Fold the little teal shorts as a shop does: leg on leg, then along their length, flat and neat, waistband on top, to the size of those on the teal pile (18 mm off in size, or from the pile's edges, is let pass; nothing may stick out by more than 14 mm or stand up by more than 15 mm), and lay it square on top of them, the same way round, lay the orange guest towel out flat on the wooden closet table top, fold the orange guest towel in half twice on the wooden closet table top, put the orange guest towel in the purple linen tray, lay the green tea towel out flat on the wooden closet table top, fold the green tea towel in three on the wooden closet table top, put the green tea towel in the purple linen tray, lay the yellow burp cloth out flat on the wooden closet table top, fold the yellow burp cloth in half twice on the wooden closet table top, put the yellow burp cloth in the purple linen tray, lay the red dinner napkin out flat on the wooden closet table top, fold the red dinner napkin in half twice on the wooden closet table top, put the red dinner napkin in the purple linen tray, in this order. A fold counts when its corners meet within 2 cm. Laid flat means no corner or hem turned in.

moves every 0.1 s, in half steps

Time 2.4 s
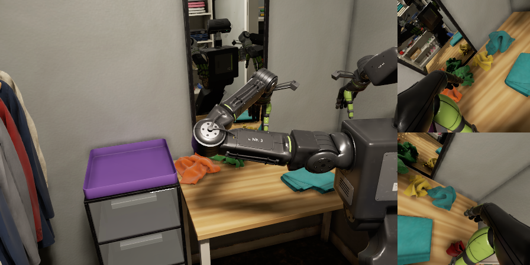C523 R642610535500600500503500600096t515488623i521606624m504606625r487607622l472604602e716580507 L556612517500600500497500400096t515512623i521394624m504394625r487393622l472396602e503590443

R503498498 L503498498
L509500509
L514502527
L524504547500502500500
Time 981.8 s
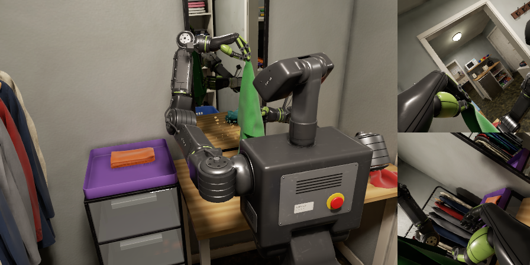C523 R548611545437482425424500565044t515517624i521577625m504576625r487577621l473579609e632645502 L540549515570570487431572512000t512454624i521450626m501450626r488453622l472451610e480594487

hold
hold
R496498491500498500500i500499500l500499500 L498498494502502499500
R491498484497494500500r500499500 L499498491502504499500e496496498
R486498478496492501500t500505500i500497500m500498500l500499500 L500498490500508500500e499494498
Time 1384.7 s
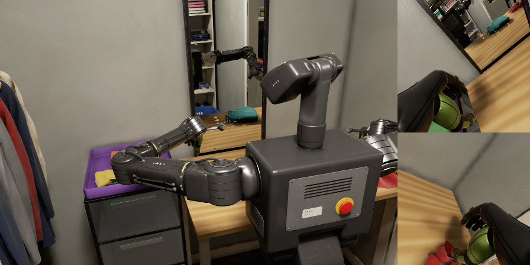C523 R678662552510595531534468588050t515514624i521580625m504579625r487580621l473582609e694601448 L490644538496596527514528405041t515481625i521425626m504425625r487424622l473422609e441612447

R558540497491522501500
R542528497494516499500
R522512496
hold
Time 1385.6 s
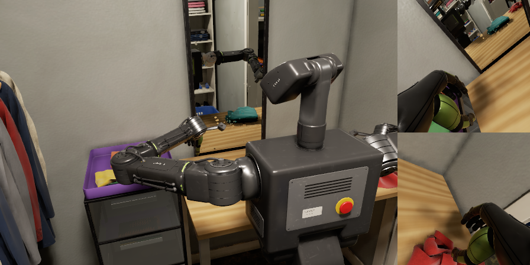C523 R688669552513596524545473585051t515514624i521580625m504580625r487581621l473583609e694604450 L490644538496596527514528405041t515481625i521425626m504425625r487424622l473422609e441612447

R498502501498502501500
R497512510497502502500
R497526520494502505500t500504500i500499500m500499500r500499500l500498500
R501538529488504507500t501508500i500496500m500498500
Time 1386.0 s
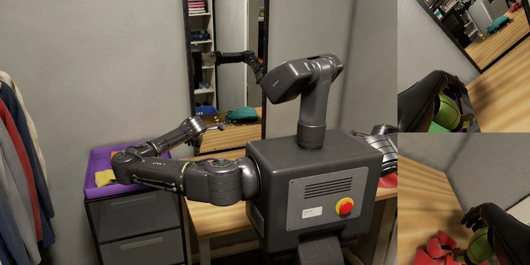C523 R687674555511597520547477585049t515515624i521580625m504580625r487580621l473582609e693608453 L490644538496596527514528405041t515481625i521425626m504425625r487424622l473422609e441612447

R502542530486504508500t500503500i500498500m500499500r500498500l500498500
R503540525486504508500t500507499i500495500m500497500
R502534516488504507500t500497500i500499500m500499500r500498500l500499500
R500530507489504505500t500497500i500501500
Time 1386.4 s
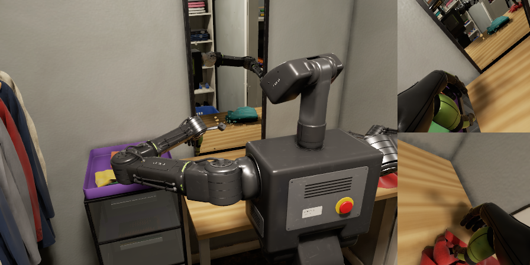C523 R688683560505599509551489585042t515519624i521576625m504577625r487578621l473580609e689618460 L490644538496596527514528405041t515481625i521425626m504425625r487424622l473422609e441612447

R501526502492502503500i500502500
R500528497
R498526497
R499522498500500500500
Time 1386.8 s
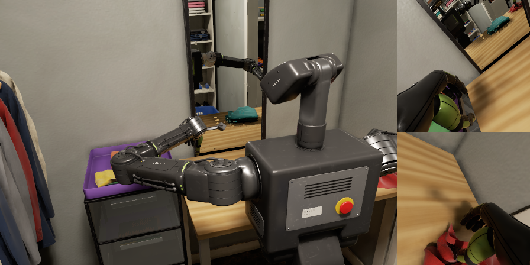C523 R688689560504600507552492585046t515516624i521577625m504577625r487578621l473580609e688622462 L490644538496596527514528405041t515481625i521425626m504425625r487424622l473422609e441612447

R499516498t500503500i500499500m500499500r500494500l500494500
R499510498t500508500i500496500m500498500
R498500497500500500500t500503500i500499500m500499500
R498498497t501508499i500495500m500497500r500497500l500497500
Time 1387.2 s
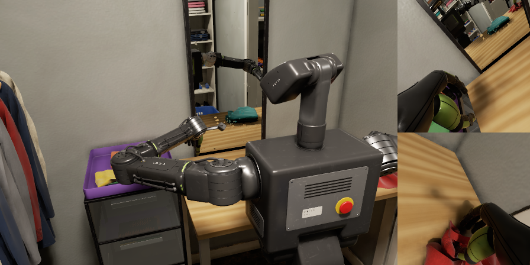C523 R688691560504600506552493585038t515522624i521575625m504576625r487572621l473574609e687623463 L490644538496596527514528405041t515481625i521425626m504425625r487424622l473422609e441612447

Rt500502500i500498500m500499500
Rt500503500i500495500m500495500r500496500l500496500
Rt500502501i500495500m500495500
Rm500495500
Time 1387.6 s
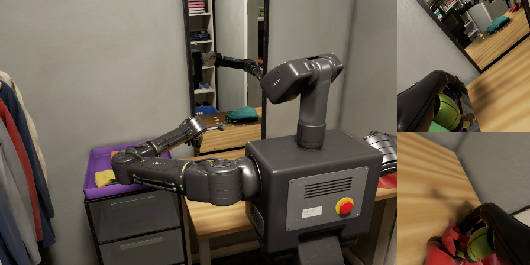C523 R688691560504600506552493585030t515525624i521569625m504571625r487568621l473570609e687623463 L490644538496596527514528405041t515481625i521425626m504425625r487424622l473422609e441612447

Rt500501500i500499500m500499500r500497500l500497500
Rt500507498i500496499m500498499r500496500l500496500
Rt501514497i500493499m500496499r500496500l500496500
Rt501515496i500492498m500495499
Rt501512497i500494499l500498500
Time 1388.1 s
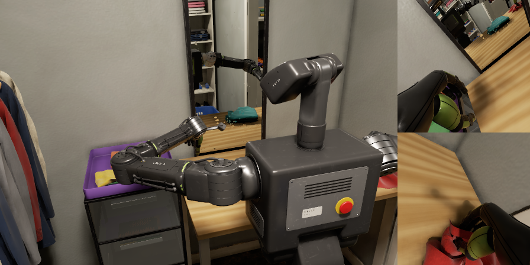C523 R688691560504600506552493585012t516537622i521562624m504566624r487564621l473566609e687623463 L490644538496596527514528405041t515481625i521425626m504425625r487424622l473422609e441612447

Rt500508498i500495499m500496500r500498500l500497500
Rr500497500
Rt500503499i500497499m500497499r500496500l500497500
Rt500503499i500496499m500497499r500496500l500497500
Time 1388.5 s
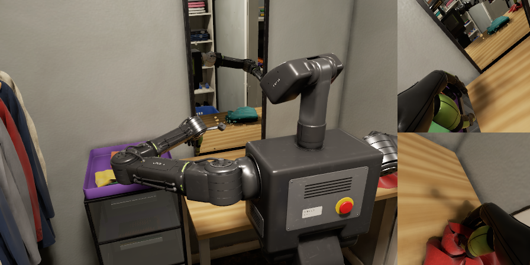C523 R688691560504600506551493585001t516544620i521558623m504562624r487561621l473563609e687623463 L490644538496596527514528405041t515481625i521425626m504425625r487424622l473422609e441612447

Rt500504499l500497500
R499496498m500498500
R499492498r500499500
R498482497502500499500t500504499i499495499m500498500r500499500l500499500
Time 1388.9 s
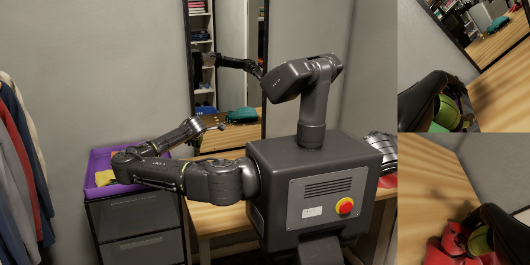C523 R688691560504600506551493585000t516544621i521558624m504560624r487558621l473560609e687623463 L490644538496596527514528405041t515481625i521425626m504425625r487424622l473422609e441612447

R496468498503498498500t500505499
R495456496503498498500m500498500r500498500l500498500
R495446496t501506498i500494498m500498500
R495450496503500500500i500493498m500497500r500498500l500498500
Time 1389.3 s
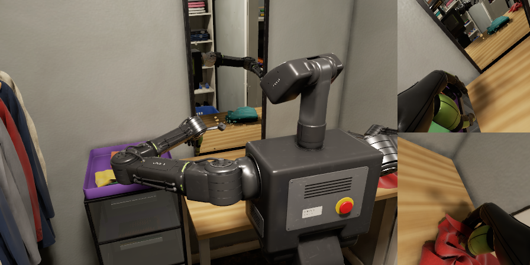C523 R687681560505600508551490586000t516544621i521558624m504559624r487556621l473558609e689620461 L490644538496596527514528405041t515481625i521425626m504425625r487424622l473422609e441612447

R498462497t501507497
R498478497502498499500r500499500l500499500
Ri500492498m500497499r500499500l500499500
Rl500499500
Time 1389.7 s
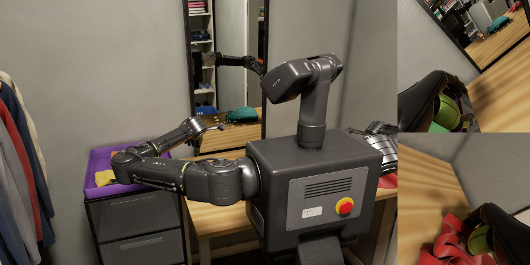C523 R687678559505599509550489586000t516544621i521557625m504557624r487555621l473557609e690617460 L490644538496596527514528405041t515481625i521425626m504425625r487424622l473422609e441612447

Rt500508497r500499500l500499500
Rt500509497r500499500l500499500
Ri499492497r500499500l500499500
Rr500499500
Rm500497499r500499500l500499500
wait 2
Rt501510496i500491497
R498490497502500499500 L505500496500502497500
